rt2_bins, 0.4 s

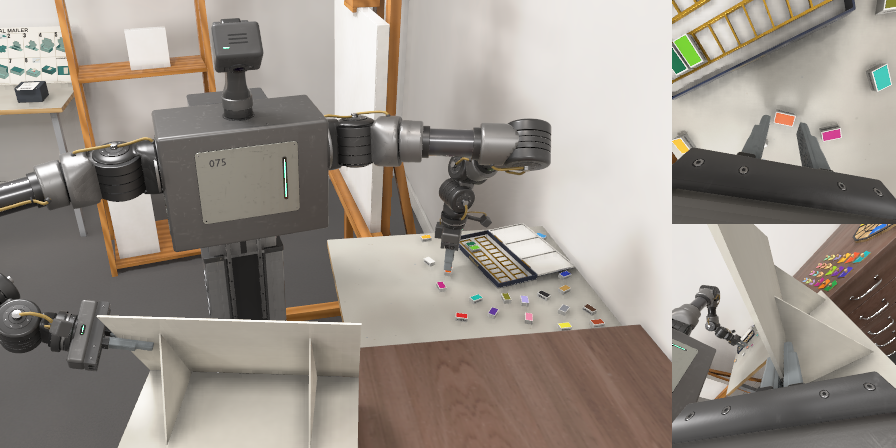R 418 -247 1065, 18 95 -27, 81 -30 -50, 3. L 56 545 839, 0 0 -100, 83 -55 0, 38. Base. Camera 1306 -180 1798, -82 26 -51, 30 95 0

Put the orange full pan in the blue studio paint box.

0 128 128 128 128 128 128 255 128 129 111 128 128 126 167 128 128 128
